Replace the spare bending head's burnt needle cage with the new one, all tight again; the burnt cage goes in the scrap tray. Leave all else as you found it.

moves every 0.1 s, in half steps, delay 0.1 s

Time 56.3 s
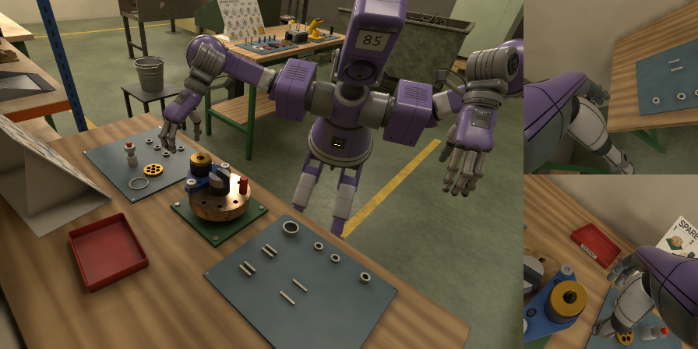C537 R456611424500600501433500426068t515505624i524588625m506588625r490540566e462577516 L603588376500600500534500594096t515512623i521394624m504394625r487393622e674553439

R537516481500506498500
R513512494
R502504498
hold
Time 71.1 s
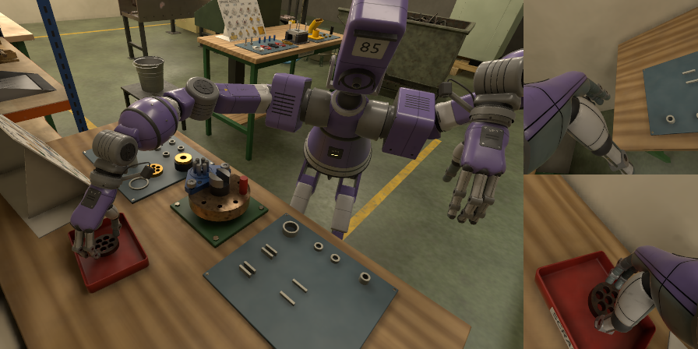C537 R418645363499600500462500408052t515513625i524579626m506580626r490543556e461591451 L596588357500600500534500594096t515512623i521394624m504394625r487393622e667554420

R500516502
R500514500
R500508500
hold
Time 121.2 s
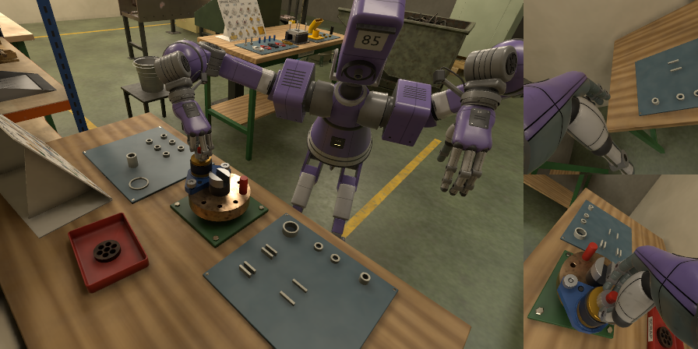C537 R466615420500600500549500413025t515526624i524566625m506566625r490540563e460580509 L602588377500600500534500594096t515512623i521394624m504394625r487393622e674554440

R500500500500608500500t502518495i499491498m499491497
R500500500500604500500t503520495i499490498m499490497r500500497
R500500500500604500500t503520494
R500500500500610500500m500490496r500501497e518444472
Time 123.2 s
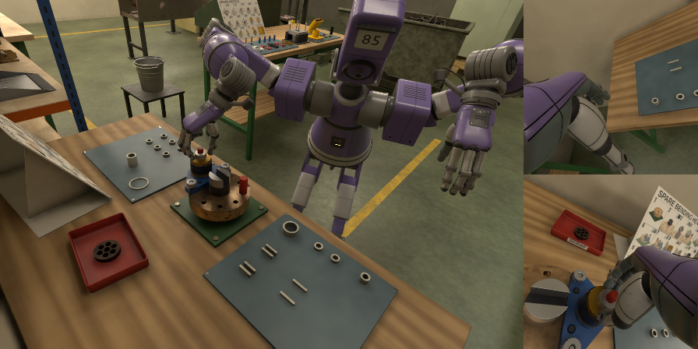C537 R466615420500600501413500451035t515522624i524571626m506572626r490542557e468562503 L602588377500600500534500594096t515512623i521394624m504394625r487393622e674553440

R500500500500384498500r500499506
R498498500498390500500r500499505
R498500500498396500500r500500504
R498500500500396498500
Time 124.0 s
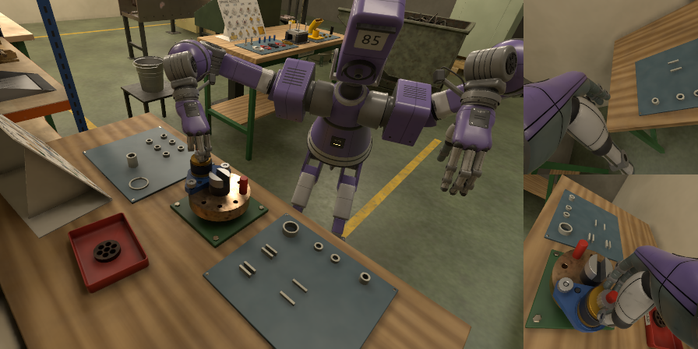C537 R466615420500600500550500414030t515524624i524568626m506569626r490540566e460581512 L602588377500600500534500594096t515512623i521394624m504394625r487393622e674553440

R502500498498468498500t500504500i500498499m500499499
R502500500500498500500t500506499i499497499m500498499r500500499
Rt500514497i499494498m500495498r500500497
R500500500502530500500t502520494i498490498m500491497
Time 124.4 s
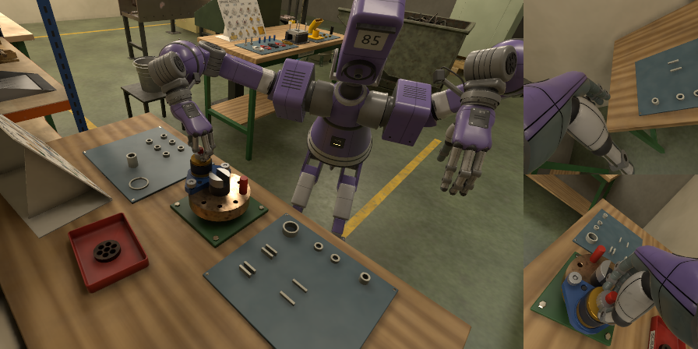C537 R466615420500600500569500428027t515525625i524566625m506567625r490540566e460579506 L602588377500600500534500594096t515512623i521394624m504394625r487393622e674553440

R500500500502572500500t502520494m500491497r500500497e495518550
R500500500500600500500t502521494i498489498m500490497r500500497
R500500500498608500500i499489497r500500497
R500500500498608500500t503520494r500500497
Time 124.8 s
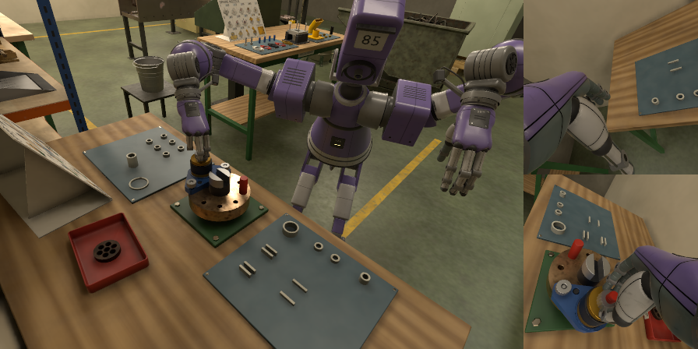C537 R466615420500600501524501403024t514526624i524565626m507566625r490540562e460581513 L602588377500600500534500594096t515512623i521394624m504394625r487393622e674554440

R500500500500606500500m499490496r500500497
R500500500500604500500
R500500500500608500500t505521494r500501498
R500500500502610500500e532422442
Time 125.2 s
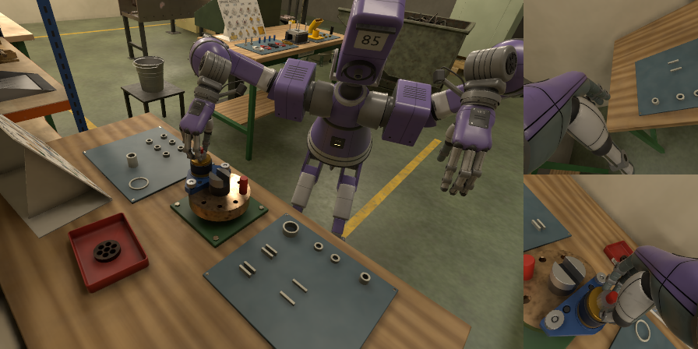C537 R466615420501600500450500413024t513526624i525565626m506566625r490540558e462576516 L602588377500600500534500594096t515512623i521394624m504394625r487393622e674554440

R500500500502614500500
R500500500502614502500r500501499
R502500500502612502500
R502500500502610500500
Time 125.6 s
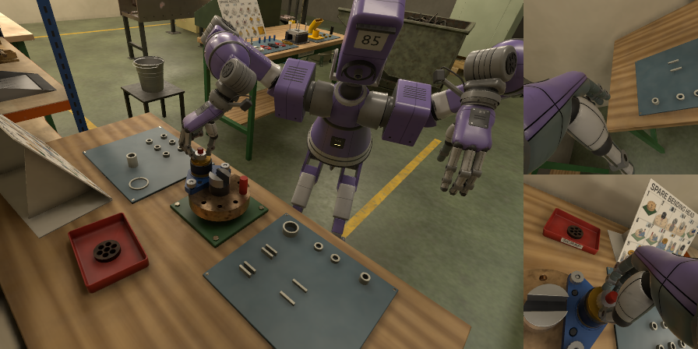C537 R465615420500600499403500478024t514526624i525565626m506566625r490542557e470560502 L602588377500600500534500594096t515512623i521394624m504394625r487393622e674553440

R500500500502610500500r500501499
R502500500502594500500t502512497i499494498m500495498
R502500498502556500500t500501500i500499500m500499500r500499500
R502500500500524500500t500499500i500501500m500501500r500499501
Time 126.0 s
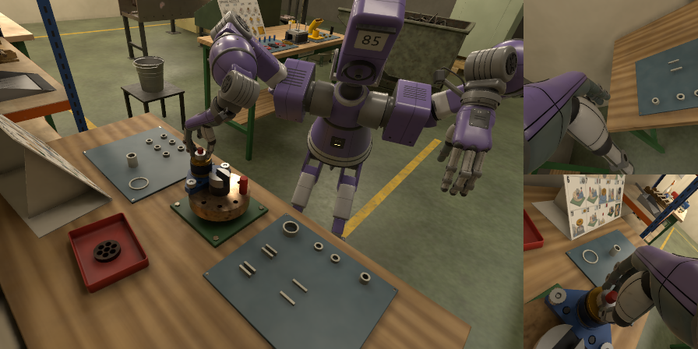C537 R466615420500600500411500546025t514526624i525566626m506566625r490543556e480553483 L602588376500600500534500594096t515512623i521394624m504394625r487393622e674553440

Rt500498500i500501500m500501500
Rt501498500i500502500m500502500
Rt501498500i500502500m500502500
Rt501497500i499506500m500504500r500499503
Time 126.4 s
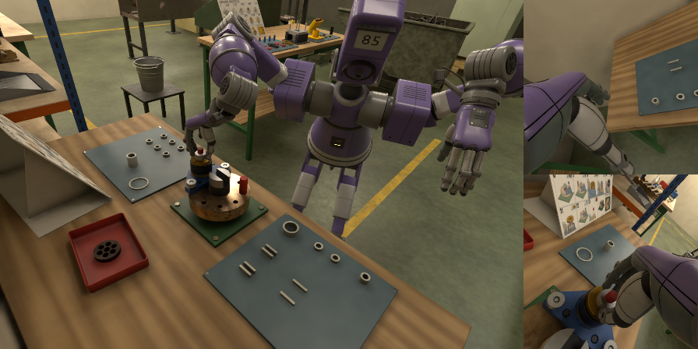C537 R466615420500600500414500551030t514524625i525568626m506569626r490542557e481553481 L602588377500600500534500594096t515512623i521394624m504394625r487393622e674554440

Ri499504500r500499505
Rt500499500r500499506
R498500500500480500500r500499505
R498500500500436500500r500500504e471508551
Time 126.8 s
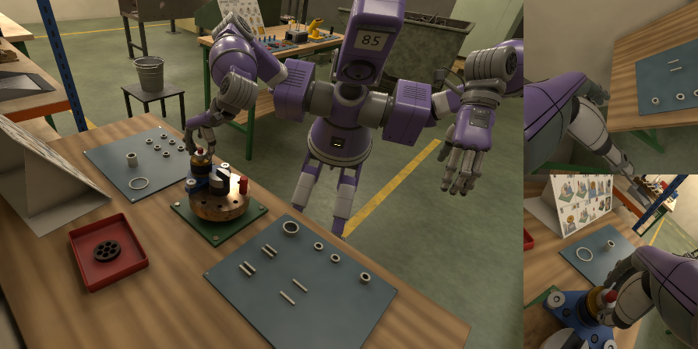C537 R466615420500600500413500550036t515522624i524572626m506572626r490540563e481553480 L602588377500600500534500594096t515512623i521394624m504394625r487393622e674554440

R500500502500400500500
R500500502500388500500
R500500500500388500500r500500501
R500500500500386500500
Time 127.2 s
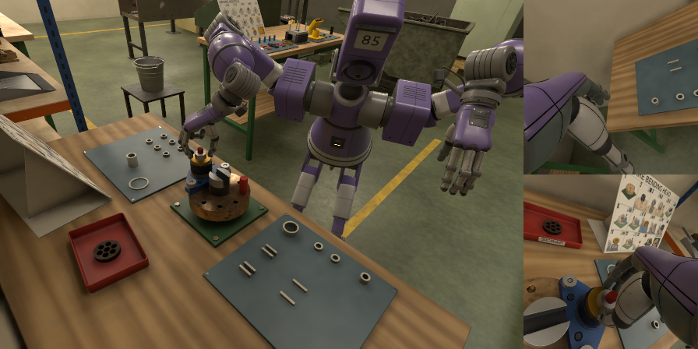C537 R466615420500600500402500482036t515522625i524572626m506572626r490541566e474557495 L602588377500600500534500594096t515512623i521394624m504394625r487393622e674554440

R500500500500386498500
R500500500500386498500
R500500500498386500500
R500500500498394500500
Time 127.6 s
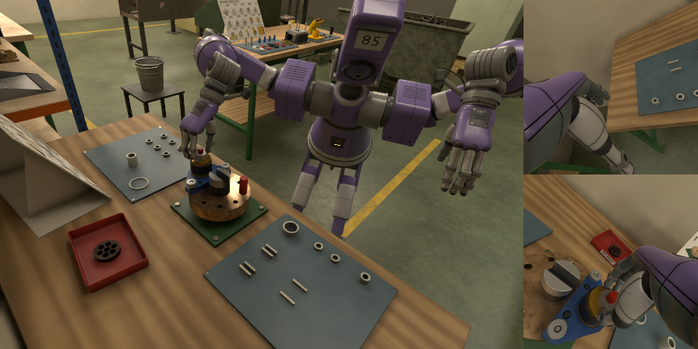C537 R466615420500600501447501415036t515522625i524572626m506572626r490540566e464571513 L602588377500600500534500594096t515512623i521394624m504394625r487393622e674554440

R498500500500396498500
R498502500500396498500
R498500500500396498500t500503500i499495500m500496500
R498500500500392498500t500506500i499492500m500494500
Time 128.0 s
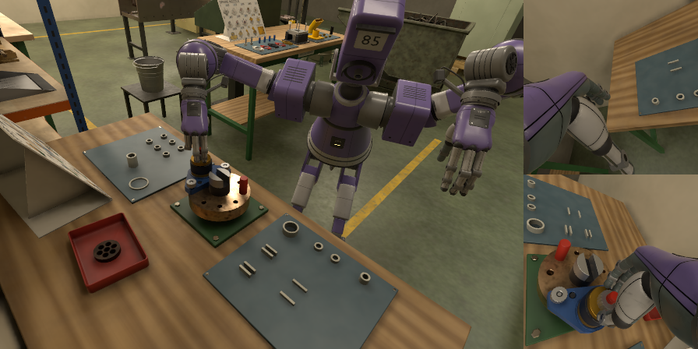C537 R466615420500600501521501402036t515522625i524572626m506572626r490540566e460580516 L602588377500600500534500594096t515512623i521394624m504394625r487393622e674554440

R500500498498396498500m500494500
R500500498498436500500t500505500i500492500m500494500
R500500500500484500500t500504499i500495499m500498499
R500500502500504500500t500513497i499493498m500496498r500500498
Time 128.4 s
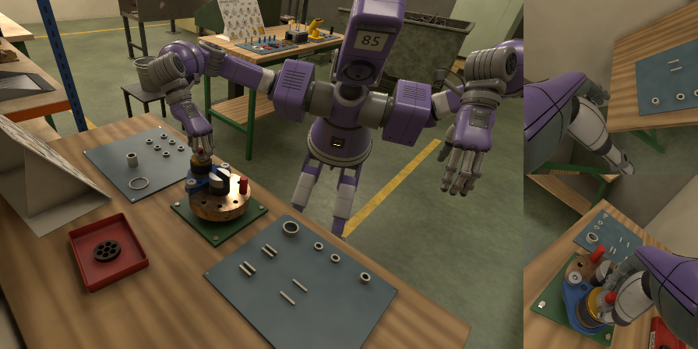C537 R466615420500600500571500429027t516524625i524566627m506566626r490540566e461579505 L602588376500600500534500594096t515512623i521394624m504394625r487393622e674554440

R500500500500510500500t501520494i498490496m500493496r500500497
R500500500502546500500t501522493i498488496m500491496
R500500500502586500500t502522493i499487496m499490496r500500497e496514556
R500500502500602500500r500500497
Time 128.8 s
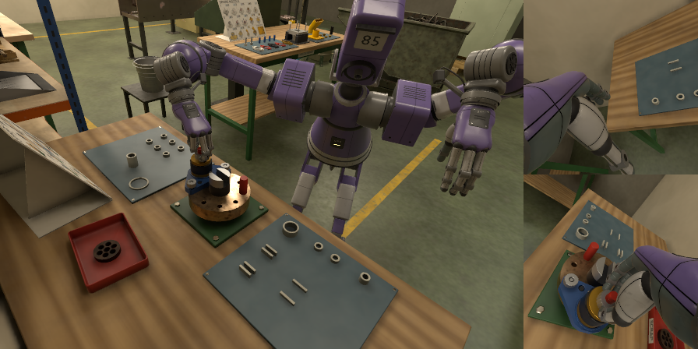C537 R466615420500600501551501414024t514526624i524565626m507566625r490540563e460579508 L602588377500600500534500594096t515512623i521394624m504394625r487393622e674554440

R500500500498602500500
R500500500500604500500m500490497r500500497
R500500500500606500500e510470499
R500500500500608502500
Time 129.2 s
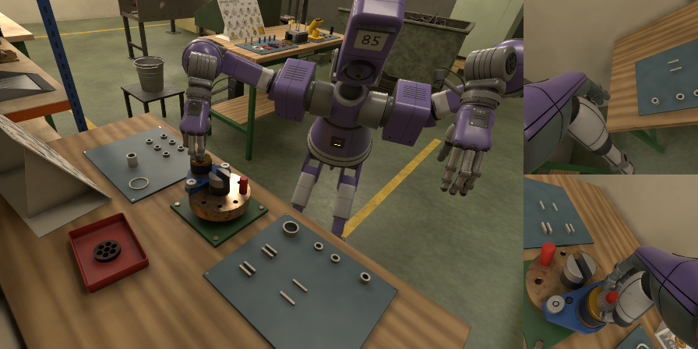C537 R466615420501600500478500402024t514527624i525565626m506566625r490540560e461579517 L602588377500600500534500594096t515512623i521394624m504394625r487393622e674554440

R502500500500608502500t505521494i497488496r500501498
R500500500502610500500
R500500500502608500500t504518495i497489497m500491497
R502500500502578502500t501508498i499495499m500496499
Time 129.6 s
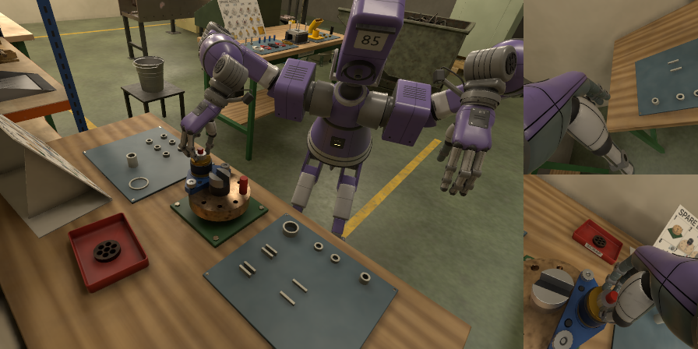C537 R466615420501600500416500446024t514526624i525565626m506566625r490541557e466566509 L602588377500600500534500594096t515512623i521394624m504394625r487393622e674554440

R502500500502540502500t499500500i501500500m500501500r500499501
R500500500500484500500t500499500i501501500m500501500
R500500502502436498500t500499500i500502500m500502500
R500500502502410498500t501498500i500502500m500502500
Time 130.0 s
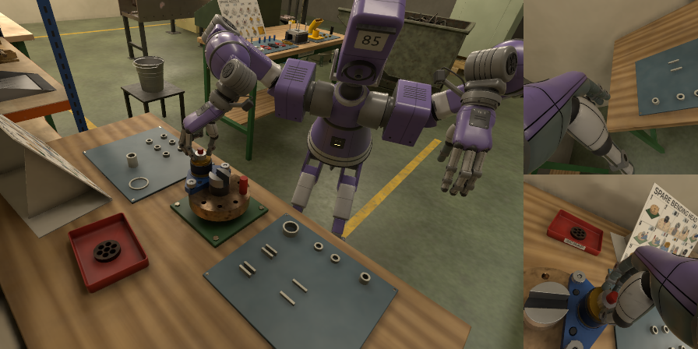C537 R466615420500600499410500457028t513525624i526566626m506568626r490541558e470559502 L602588376500600500534500594096t515512623i521394624m504394625r487393622e674554440

R500500500500406500500t500496500i500505500m500504500r500500501
R500500500498404500500t501496500i499506499r500500504
R500500500500404500500t501498500i499504499r500500505
R500500502500404500500t501500500r500500505
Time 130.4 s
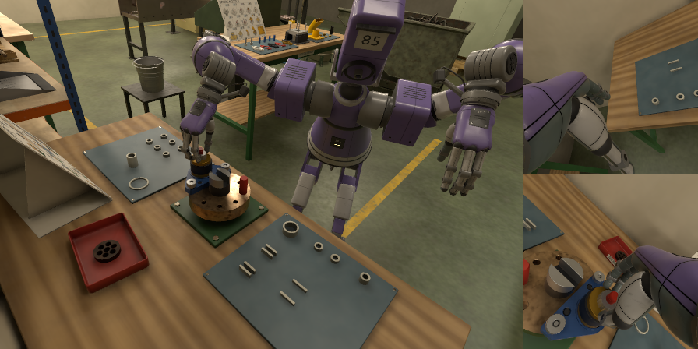C537 R466615420500600500458500409036t514521624i525572626m506572626r490540561e463573515 L602588377500600500534500594096t515512623i521394624m504394625r487393622e674554440

R498500500500406500500i499500500m500500499r500500504
R498502500500404500500i499499500
R498502500500406500500t501502500m500497500
R500500500500404500500t501505500i500495500m500495500r500500501
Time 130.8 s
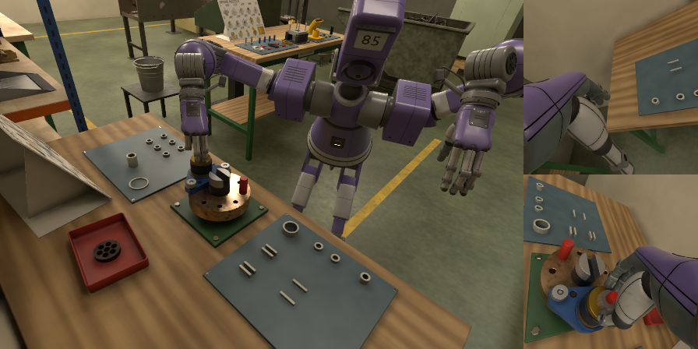C537 R466615420500600500525500403036t514521624i524572625m506572625r490540565e460580516 L602588377500600500534500594096t515512623i521394624m504394625r487393622e674554440

R500500500500406500500
R502500498498440500500t500505500i500495500m500495500
R502500498500482500500t500499500i500495500m500499500
R500500500500502500500i500495500m500501500
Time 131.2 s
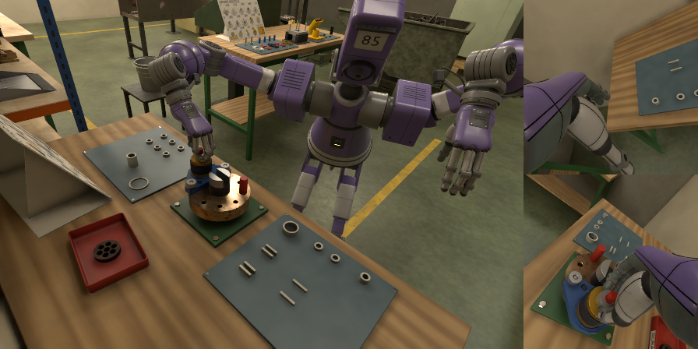C537 R466615420500600500571500429027t515524625i524567625m506566625r490540566e461578506 L602588376500600500534500594096t515512623i521394624m504394625r487393622e674554440

R500500500500506500500t500503500i500499500m500499500
R498500500500538500500t501512498i499497499m500495499r500500498e496512530
R498502502502580500500t501514497i499496498m500493498r500500497
R500500502500602500500t501512497m500495498
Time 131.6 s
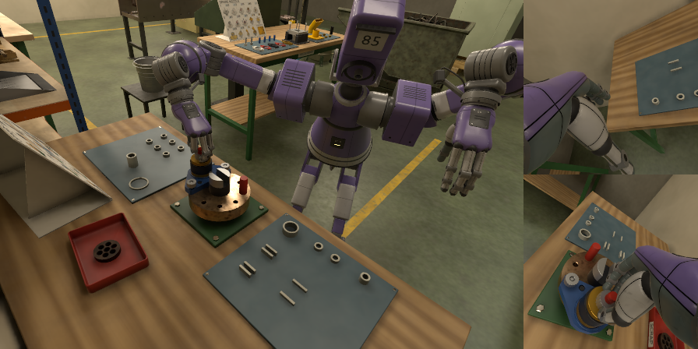C537 R466615420500600500555500417026t515525625i524566626m506566625r490540565e460579508 L602588376500600500534500594096t515512623i521394624m504394625r487393622e674554440

R502500500500604500500t501512497i499494498m500494498r500500497
R502500500498606500500t502514496i499492498m500492497r500500497e505492523
R502500500500606500500t503516496i499491498m500491497
R502500500500608500500t503519495i499490498m499490496r500500497
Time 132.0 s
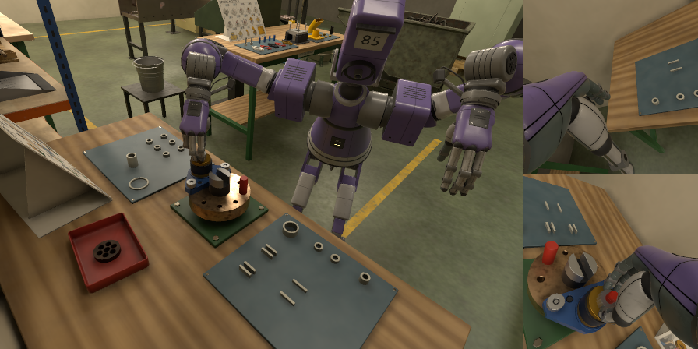C537 R466616420501600500483500402025t514526624i524566625m507566625r490540561e461579517 L602588377500600500534500594096t515512623i521394624m504394625r487393622e674554440

R502500500500608502500t504519494i498490497m499489496
R502500500500610502500r500501497
R500500500502608500500t504518495i498491497m500490496
R500500500502586500500t503509498i499496499m500495498r500500499
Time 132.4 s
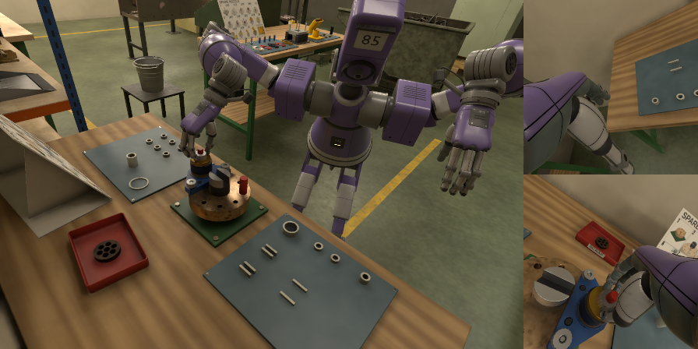C537 R466616420501600499418500442024t512527624i524565625m506566625r490541558e466566510 L602588377500600500534500594096t515512623i521394624m504394625r487393622e674553440

R502498500502550502500t502500500i500501500m500499500r500499502
R502498500500496500500t504499500i500501500m500501500r500499502
R500500500500442500500t503498500i500502500m500501500
R500500502500408500500t502498500i500502500m500502499
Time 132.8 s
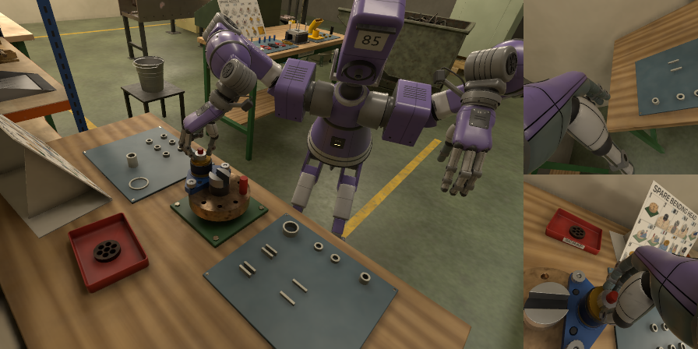C537 R466615420500600500408500460028t513525624i524567625m506568626r490540559e471558502 L602588376500600500534500594096t515512623i521394624m504394625r487393622e674554440

R500500502500398500500t500497500i500503500m500503499
R500500500500398500500t501496500i500505500m500505500r500500503
R498500500500400500500r500500505
R498500500498426502500r500500505
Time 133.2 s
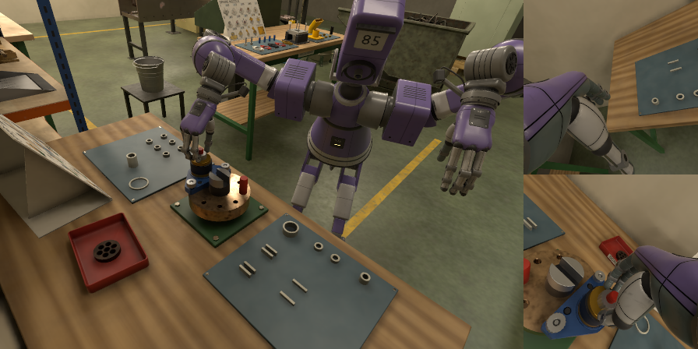C537 R466615420500600500459501409036t514521624i524572625m506572625r490540561e463572515 L602588377500600500534500594096t515512623i521394624m504394625r487393622e674554440

R498500500498464500500
R500500500500490500500r500500502
hold
hold
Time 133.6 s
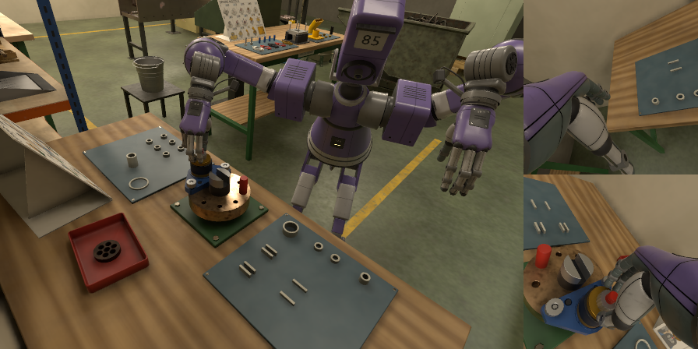C537 R466615420500600500483500402038t515520624i524573625m506574625r490540565e461578518 L602588377500600500534500594096t515512623i521394624m504394625r487393622e674554440

hold
R502500500m500499500
Rt500504500i500495500m500495500
hold
Rt500504500i500495500m500495500
Rt500503500i500495500m500495500
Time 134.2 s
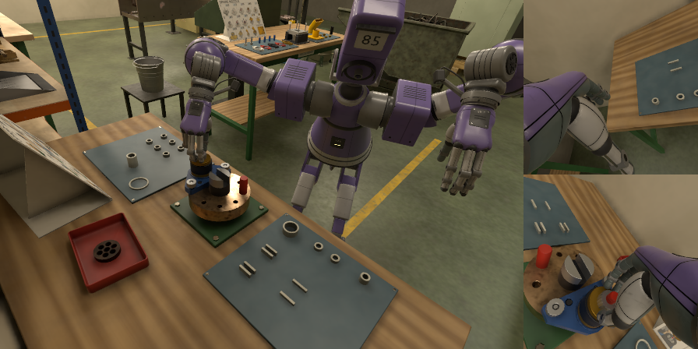C537 R466615420500600500482500402032t515523624i524570625m506570625r490540566e461578518 L602588377500600500534500594096t515512623i521394624m504394625r487393622e674554440

Rt500503500i500495500m500495500
Rt500498500i500495500m500499499
Rt500507499i499496499m500495498
Rt502523493i498490496m500489495r500501498
Rt504536486i497484494m499482492r500500497
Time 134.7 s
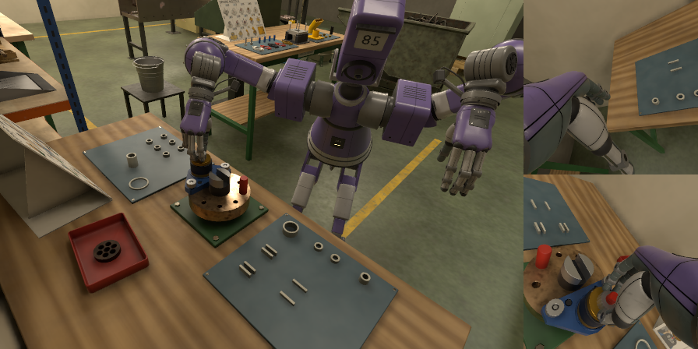C537 R466615420500600500482500402026t515525624i524565625m506567625r490540566e461578518 L602588377500600500534500594096t515512623i521394624m504394625r487393622e674554440

Rt503528490i498487495m499486494r500500497
Rt502525492i498488496r500500497
Rm500486495r500500497
R500500500500510500500r500500497
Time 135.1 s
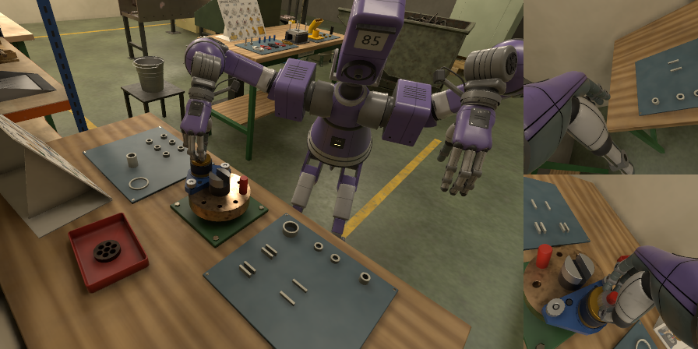C537 R466615420500600500482500402024t515527624i524564625m506566625r490541562e461578518 L602588377500600500534500594096t515512623i521394624m504394625r487393622e674554440

R500500500500524500500r500500497e503492496
R500500500500534500500
R498500500500538500500t504529489i498487495m499484493r500501497
R498500500500538500500t507532487i497485495m499482492
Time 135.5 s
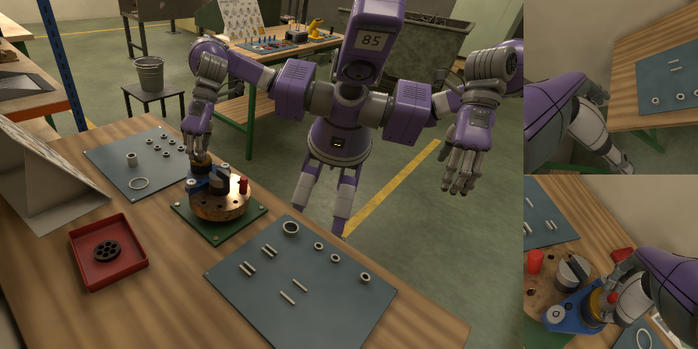C537 R466615420500600499466500406024t512527624i524563625m507567626r490541558e462577517 L602588377500600500534500594096t515512623i521394624m504394625r487393622e674554440

R498500500500538500500t509536485i497484495m499480491
R496500499500538500500t511535485r500501499
R496500501502540500500t512536485
R496500501502530500500t514536484r499502499
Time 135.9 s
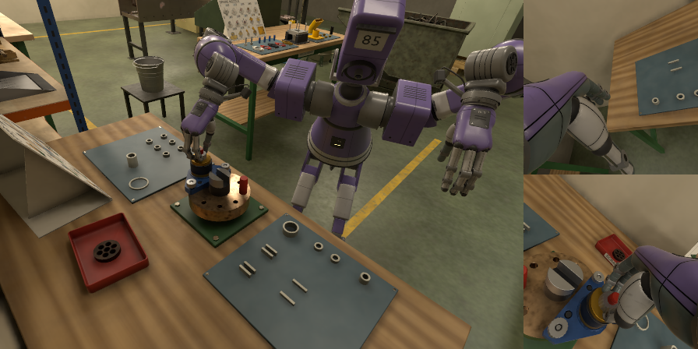C537 R466615419500600499442499418022t508527623i525562625m507567625r490542556e464571515 L602588377500600500534500594096t515512623i521394624m504394625r487393622e674554440

hold
R495500503500506500500
Rt516536484i496486494m498479490
hold
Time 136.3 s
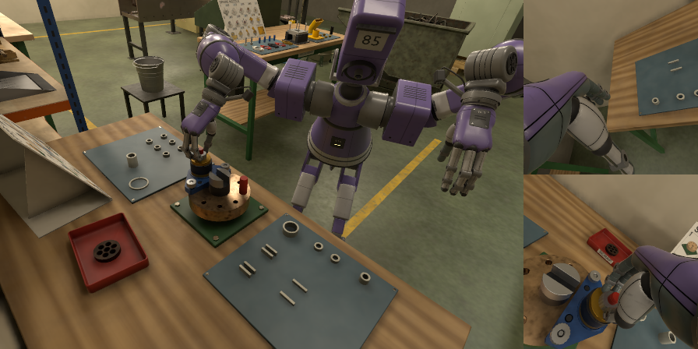C537 R466615419500600499435499424022t508528623i525562625m507567626r489544555e465568513 L602588377500600500534500594096t515512623i521394624m504394625r487393622e674554440

Rt517536484
R496500501502510500500
R496500501502524500500e506486485
R496500501502524500500t517536484i496484494
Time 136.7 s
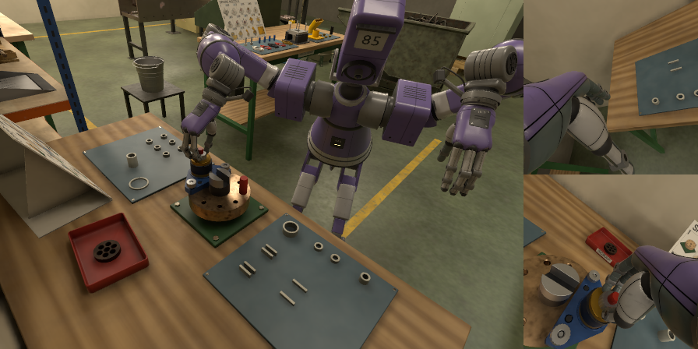C537 R466615419500600499431500427022t510527623i524562625m506567625r489544555e465568512 L602588377500600500534500594096t515512623i521394624m504394625r487393622e674554440

R496500501500514500500
R495500503500506500500
hold
Rt517535485i497486494m499480491
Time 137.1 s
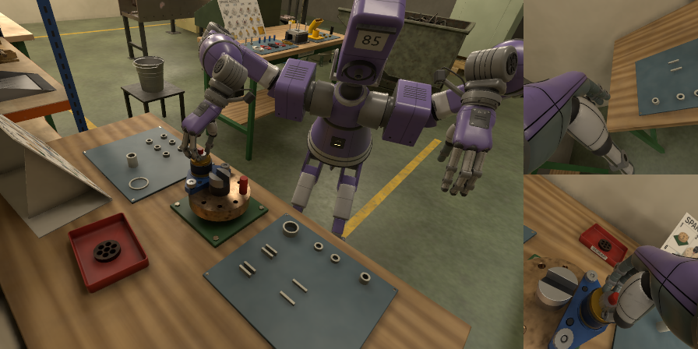C537 R466615419500600499426499432022t511527623i524562625m506567625r489544555e466566510 L602588377500600500534500594096t515512623i521394624m504394625r487393622e674554440

Rt507518495i498493498m499490497
Rt489492502i501501500m500501500
Rt486476508i501504501m501504501
Rt486476507i501505501m501505501
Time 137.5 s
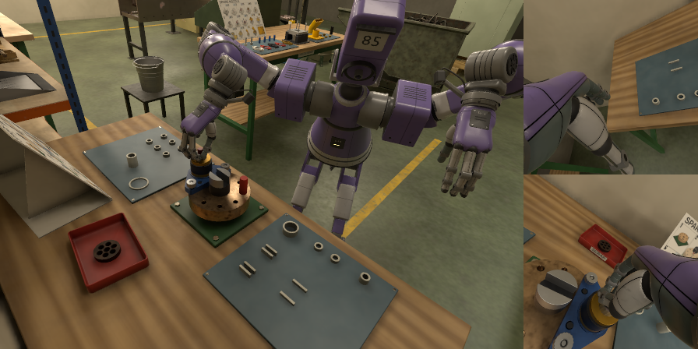C537 R466615418500600499426499433001t529547618i523560624m506566625r489544555e466566510 L602588376500600500534500594096t515512623i521394624m504394625r487393622e674554440

Rt487479505i500504500m500504500
Rt489488501i500504500m500503499
Rt492489500i500510500m500508500r500498504
Rt497491500i499514500m500508500r501497506
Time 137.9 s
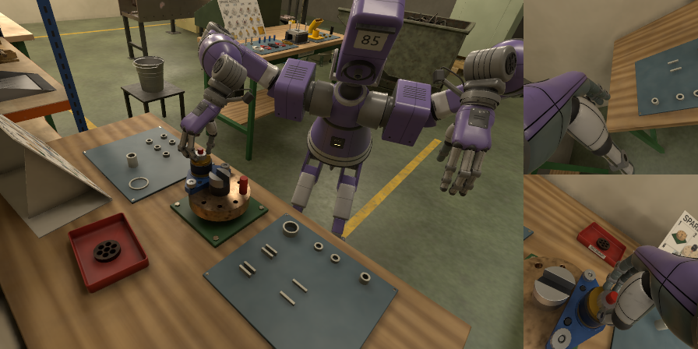C537 R465616420500600500425500434032t515522624i524567625m506571625r489544555e466566510 L602588377500600500534500594096t515512623i521394624m504394625r487393622e674554440

Rt500495500i499510500m500505500r501498507
Rt503499501i500503501r500499506
Rr500499504
Ri500499500r500500503
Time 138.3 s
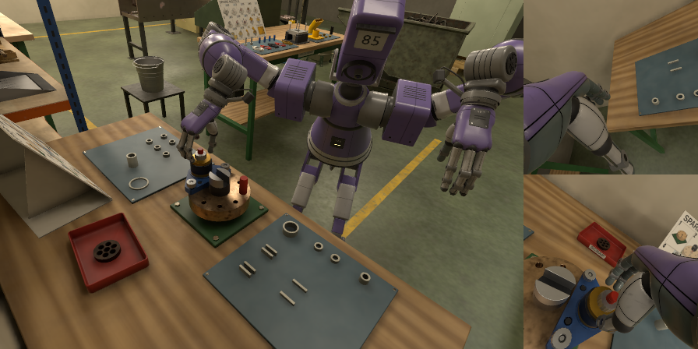C537 R466615420500600500425500433048t514515624i524578626m506578625r490541564e466566510 L602588377500600500534500594096t515512623i521394624m504394625r487393622e674554440

R500488500t501501500
R500470500r500500501
R500446502
R500424502t500499500i500501500
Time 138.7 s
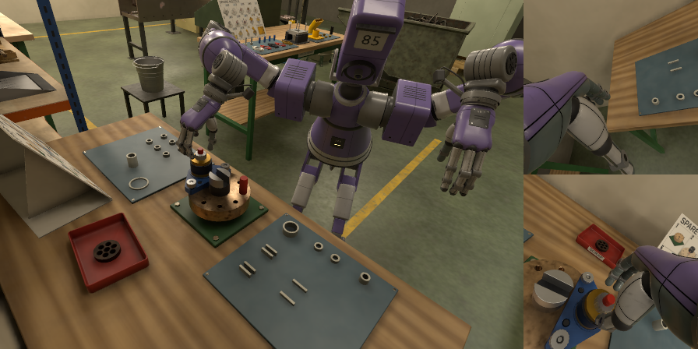C537 R466611420500600500425500433046t515516625i523577625m506578625r490540566e467565511 L602588377500600500534500594096t515512623i521394624m504394625r487393622e674554440

R500416516t500494500i500506500m500506500
R499416538t500488500i500512500m500512500
R497432564
R497450584
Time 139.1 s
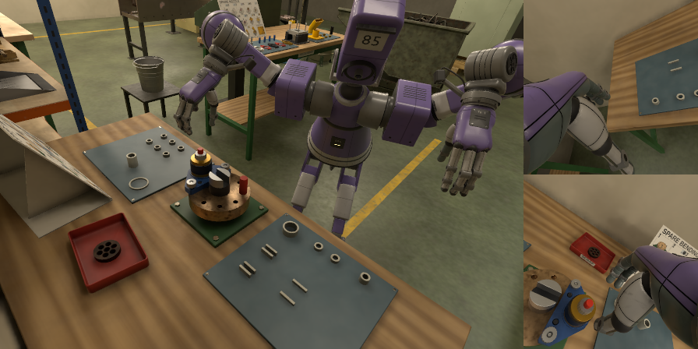C537 R465594425500600499425499433063t515508625i524586625m506586625r490540566e469561514 L602588377500600500534500594096t515512623i521394624m504394625r487393622e674554440

R497468593
R497476596
R497480593
R498480589
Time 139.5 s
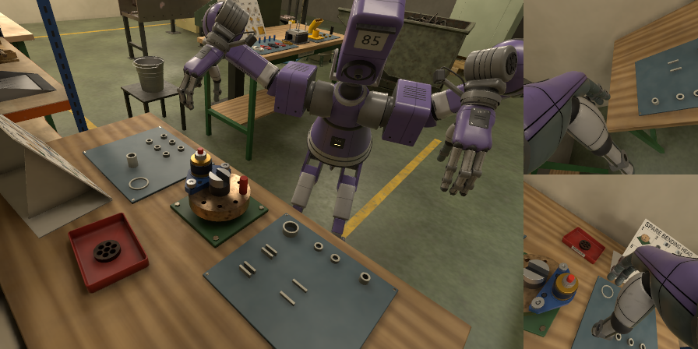C537 R465587445500600499426499433070t515504625i523589625m506589625r490540566e467569527 L602588377500600500534500594096t515512623i521394624m504394625r487393622e674554440

R498484570
R499490550
R498494528
hold
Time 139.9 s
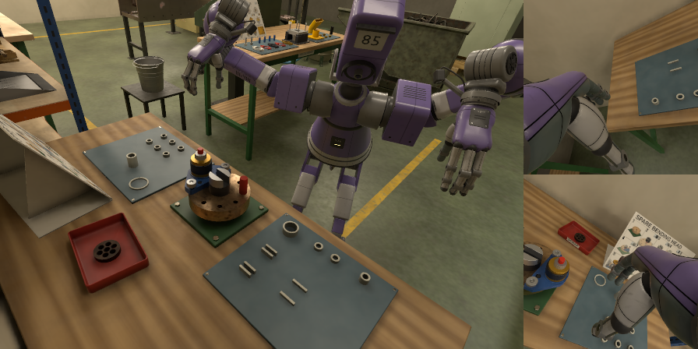C537 R465584458500600499426499433070t515504624i523589625m506589625r490540566e465579533 L602588377500600500534500594096t515512623i521394624m504394625r487393622e674554440

hold
hold
hold
hold
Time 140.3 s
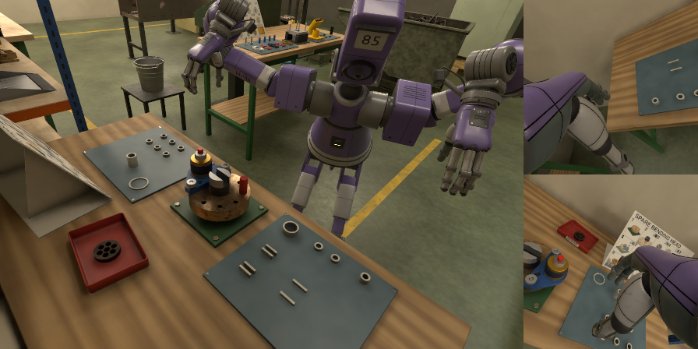C537 R465584459500600500425500433070t515504624i523589625m506589625r490540566e465580533 L602588377500600500534500594096t515512623i521394624m504394625r487393622e674554440

hold
hold
hold
hold
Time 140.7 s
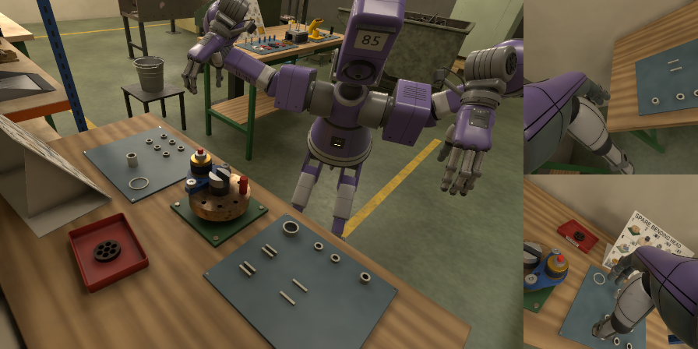C537 R465584459500600500425500433070t515504624i523589625m506589625r490540566e465580533 L602588377500600500534500594096t515512623i521394624m504394625r487393622e674554440

hold
hold
hold
hold
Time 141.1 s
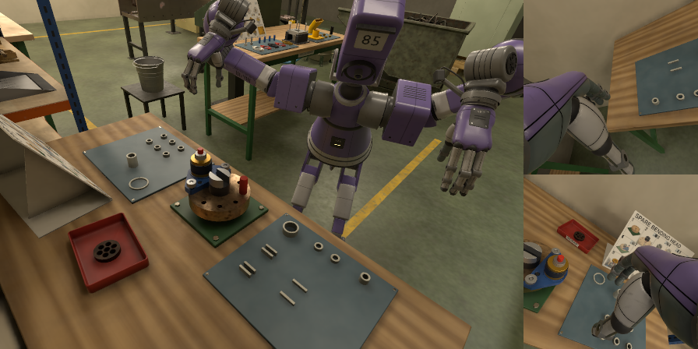C537 R465584459500600500425500433070t515504624i523589625m506589625r490540566e465580533 L602588377500600500534500594096t515512623i521394624m504394625r487393622e674554440

done
